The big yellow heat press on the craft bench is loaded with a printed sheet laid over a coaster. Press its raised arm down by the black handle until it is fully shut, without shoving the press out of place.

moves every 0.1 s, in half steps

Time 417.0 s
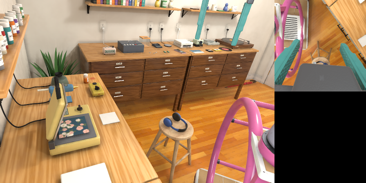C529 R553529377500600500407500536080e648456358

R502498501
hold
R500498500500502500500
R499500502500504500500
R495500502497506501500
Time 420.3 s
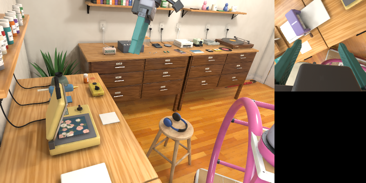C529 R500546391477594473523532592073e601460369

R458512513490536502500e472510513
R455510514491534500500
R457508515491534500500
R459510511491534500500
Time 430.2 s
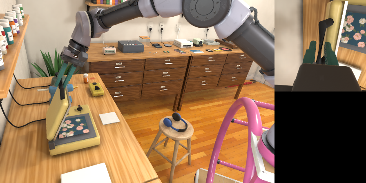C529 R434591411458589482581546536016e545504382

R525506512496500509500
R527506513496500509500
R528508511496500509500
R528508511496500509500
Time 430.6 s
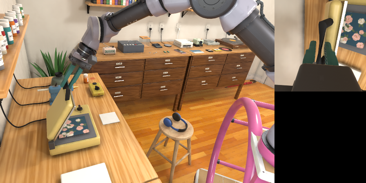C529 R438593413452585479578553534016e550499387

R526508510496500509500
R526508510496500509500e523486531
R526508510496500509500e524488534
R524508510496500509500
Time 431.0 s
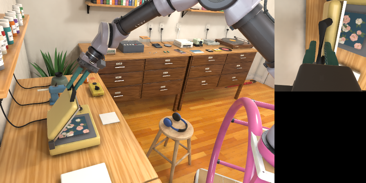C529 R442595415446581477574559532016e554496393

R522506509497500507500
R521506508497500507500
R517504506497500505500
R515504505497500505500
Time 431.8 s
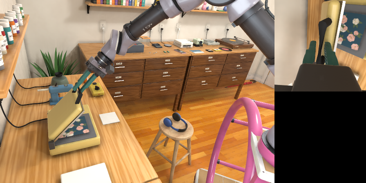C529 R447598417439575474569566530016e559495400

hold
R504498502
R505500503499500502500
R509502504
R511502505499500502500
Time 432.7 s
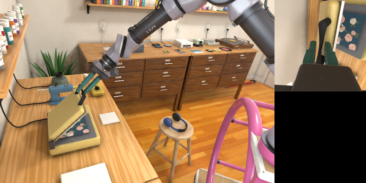C529 R450601418436572472566569529016e561495404

R521514508497500507500
R520514510497500507500
R520516510497500507500
R520518510497500507500
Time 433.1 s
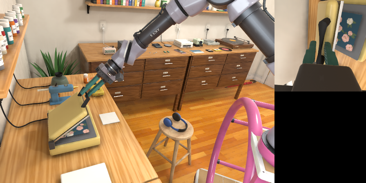C529 R454605420432568471562574527016e565496411

R520520510497500507500
R518520509497500507500
R518522509497500507500
R518524509497500507500
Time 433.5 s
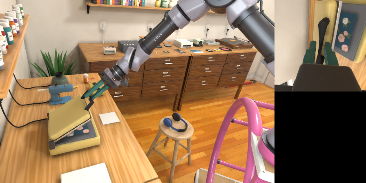C529 R457609421429564469558577526016e568499419

R518524509497502507500
R516524508497502507500
R514524507496500509500e517530544
R513524506496500509500e515532543
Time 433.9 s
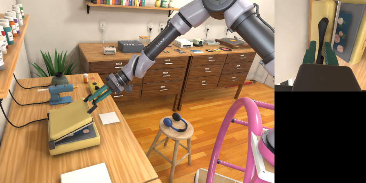C529 R460614422425557468553582523016e571504427

R513524506497500507500e511530537
R511522505497500505500
R509520504497500505500
R507516503497500505500
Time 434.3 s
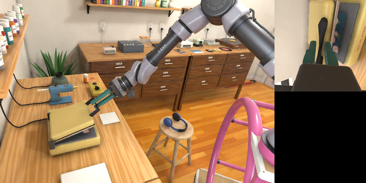C529 R462618423423554467549584522016e574510433

R507516503497500505500
R507514503497500505500
R507512503
R505508503498500504500
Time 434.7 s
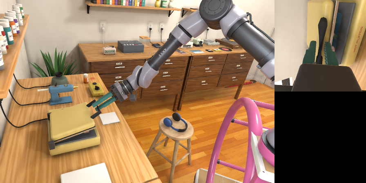C529 R463622424421550466546587520016e575514437

R504506500
R504504500
hold
R503500499
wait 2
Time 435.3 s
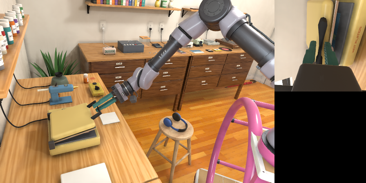C529 R463623424420549465545587520016e575515438

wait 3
R501498498
hold
hold
R501500498500500500492
R503504499
R503506499499500502500
R504506497498500504500
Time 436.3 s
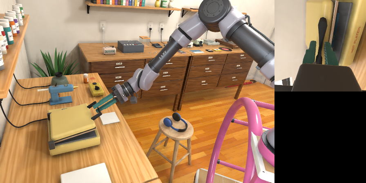C529 R464624424420548465544588519016e575516439

R504506497
R503508499499500502500
R503508499499500502500
R503510499499500502500
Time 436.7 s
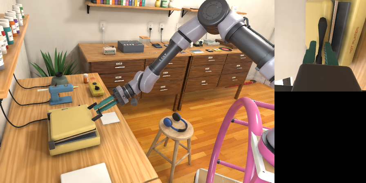C529 R464626424418546465542589519016e576519441

R503508499499500502500
R503508499499500502500
R503508499499500502500
R503508499499500502500
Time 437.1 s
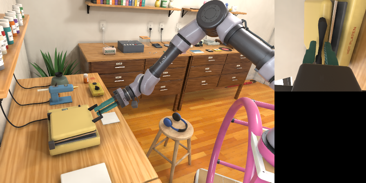C529 R465628425418544464540590518016e576522443

R503504499499500502500
R501502498499500502500
R501500498499500502500
R501500498499500502500
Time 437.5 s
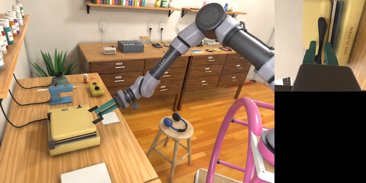C529 R465630425417543464539590517016e576524444

R501496498499500502500
R501496498499500502500
R501494498499500502500
R501494498498500504500
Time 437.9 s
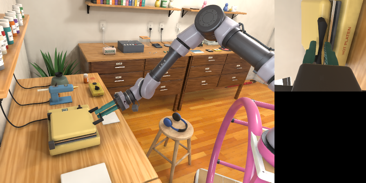C529 R465632425417542464539591517016e576526445

R501492498
R501492498
R501494498e504510506
R502496496498500504500
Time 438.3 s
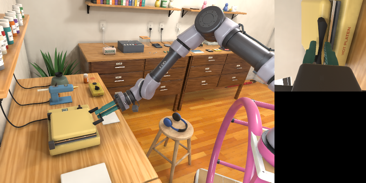C529 R465632425416542464538591517016e577527446

R501498498
R501500498498500504500
R503502499
R503504499
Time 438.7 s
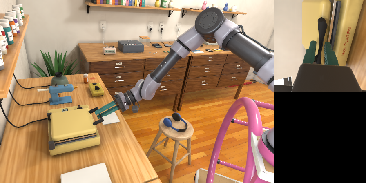C529 R465632425416540464536592516016e577528447

R503506499499500502500
R503508499
R502498501
R503498499
hold
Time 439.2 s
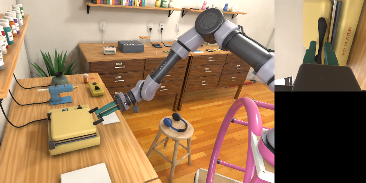C529 R465632425415539464536592516016e578529447

hold
hold
hold
R503498499500500500526
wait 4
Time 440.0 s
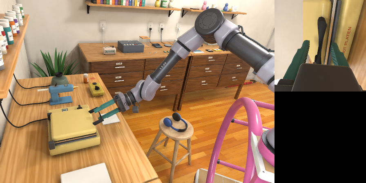C529 R465632424415539464536592516042e578529447

hold
hold
R506494501
R510494503499500502504
R516490508
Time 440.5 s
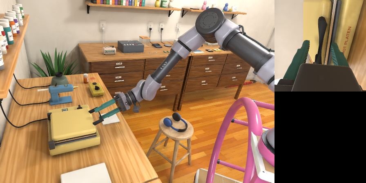C529 R466632425415538464535592515042e578529447

R522486510500500500509
R530482512
R534480512500500500505
R539478517
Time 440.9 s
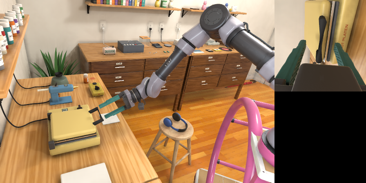C529 R472628428415538464535592515056e582525448

R540472517500498500505
R543470516
R543468516500500500506
R540466515
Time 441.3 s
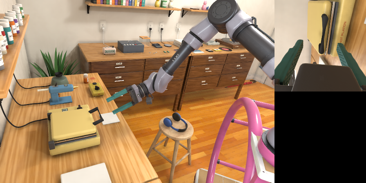C529 R479624431415539464535592516067e589518448

R537464516500500500505e533470500
R535462515
R533462514500500500504
R529464509
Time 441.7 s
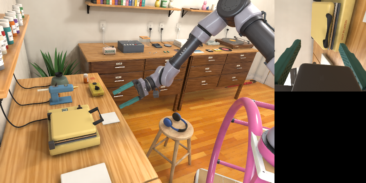C529 R487615434415539464536592516076e595511448

R526468510499500502503
R522470510
R519474507
R513478504
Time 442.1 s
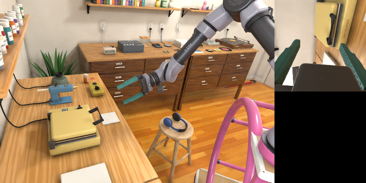C529 R491610436415538464535592516079e599506446

R510486503
R506492501
hold
hold
R500496500
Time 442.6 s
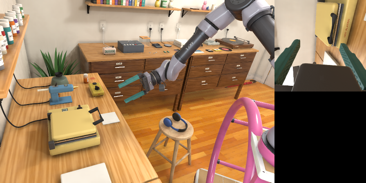C529 R492609436415538464535592515079e600504445

hold
hold
hold
hold
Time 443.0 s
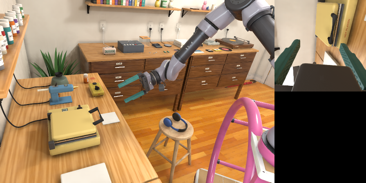C529 R492609436415538464535592515079e600504445

hold
hold
hold
hold
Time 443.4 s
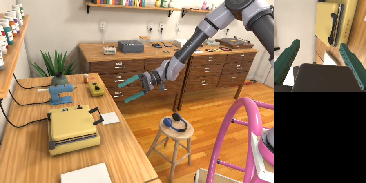C529 R492609436415538464535592516079e600504445

done
